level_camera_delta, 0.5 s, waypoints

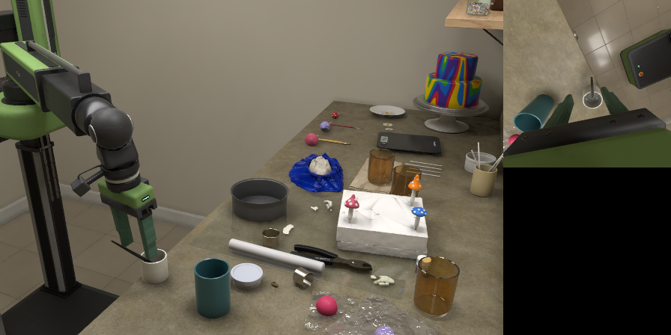R -227 533 835, 8 99 8, -79 1 62, 64. Camera 638, 0 40 92, 100 0 0

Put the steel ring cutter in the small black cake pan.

R691501601491413502500
